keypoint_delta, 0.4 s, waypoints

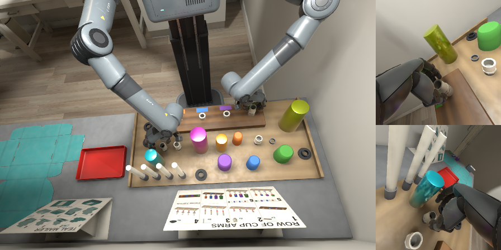R -244 846 320, 0 100 0, -97 0 -25, 50, tips 17 14 124, 27 80 125, 6 81 124, -16 80 121. L 191 843 477, 0 100 -1, -99 0 -12, 41, tips 17 -18 123, 26 -76 125, 6 -75 125, -13 -41 62. Base. Camera 948, -12 89 43, 99 14 0

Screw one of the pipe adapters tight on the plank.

R500500500505500501496500499t500500500i500501500m500500500r500500500 L501500500524500453472501548t500501500i500499500m500500500r500501505 B500500500
